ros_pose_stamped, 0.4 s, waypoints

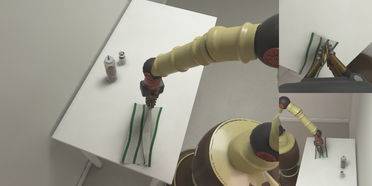R 484 -96 999, 1 0 -100, -82 -58 -1, 3. Camera 376 341 1900, 17 -46 -87, -94 -35 0
pose: {position: {x: 0.4843, y: -0.0960, z: 0.9985}, orientation: {x: -0.888, y: 0.459, z: -0.004, w: 0.002}}
gripper: {position: 0.0027}

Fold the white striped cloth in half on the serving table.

pose: {position: {x: 0.4488, y: -0.1215, z: 0.9681}, orientation: {x: -0.888, y: 0.460, z: -0.004, w: -0.001}}
gripper: {position: 0.0054}
